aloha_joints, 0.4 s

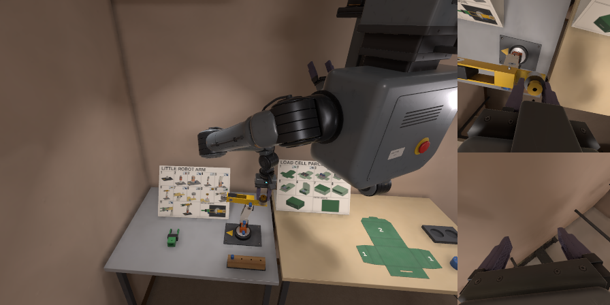R joints 0 -5 3 132 -6 5 -1, 503 -247 840, 68 0 73, 0 100 0, 94. L joints 59 24 -98 97 -74 -32 135, 358 89 276, 2 3 -100, -45 -89 -4, 39. Torso joints 726. Base. Camera -361 591 1017, 79 -35 -50, -40 -92 1
[1.034, 0.415, -1.703, 1.695, -1.291, -0.560, 2.350, 0.41, 0.004, -0.091, 0.061, 2.304, -0.104, 0.085, -0.026, 1.00, 0.726, 0.000, 0.000, 0.000]

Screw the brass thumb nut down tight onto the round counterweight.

[0.994, 0.421, -1.648, 1.684, -1.321, -0.582, 2.716, 0.22, 0.004, -0.091, 0.060, 2.304, -0.104, 0.085, -0.026, 1.00, 0.726, 0.000, 0.000, 0.000]
